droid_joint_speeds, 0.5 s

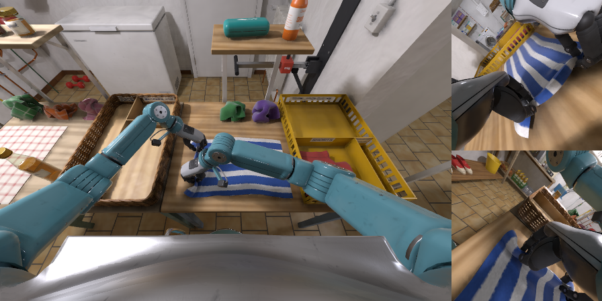R joints 48 8 -74 93 53 -61 -17, 343 114 37, 0 0 -100, 0 100 0, 1, tips 16 41 122, 21 58 125, 4 58 124. L joints 43 24 -39 78 72 -77 -63, 484 123 36, 1 0 -100, 0 100 0, 3, tips 16 -35 123, 21 -53 124, 5 -54 124. Torso joints 338. Base. Head 0 57. Camera 127 0 580, 54 0 -84, 0 -100 0

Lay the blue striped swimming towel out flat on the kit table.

[-0.08, 0.30, 0.14, 0.32, 0.17, 0.16, -0.12, 1.00, 0.000, 0.002, 0.001, 0.000, 0.000, 0.000, 0.000, 0.000, 0.000, 0.19, -0.13, -0.18, 0.09, -0.25, -0.19, 0.38, 1.00, 0.000, 0.000, 0.000, -0.002, 0.002, 0.000, 0.000, 0.000, 0.000, 0.000, 0.000, 0.000, 0.000, 0.00, 0.00]
